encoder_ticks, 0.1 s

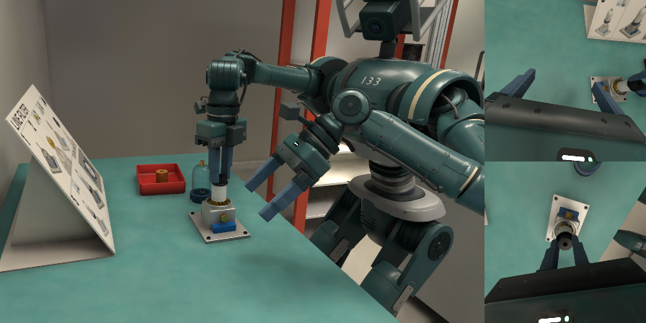R joints 99 -2 -93 64 -80 91 128, 496 67 122, 0 0 -100, -88 -47 0, 25. L joints 47 62 -34 126 -123 79 37, 496 258 150, 67 -15 -73, -22 -98 0, 110. Torso joints 352. Base. Camera 778 801 405, -39 -87 -30, -92 39 6
3173,2027,986,2778,1133,3080,3505,25,2579,2752,1661,3478,645,2950,2466,110,352,0,0,2048

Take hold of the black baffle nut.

3180,2020,973,2767,1148,3080,3800,0,2579,2752,1661,3478,645,2950,2466,110,352,0,0,2048
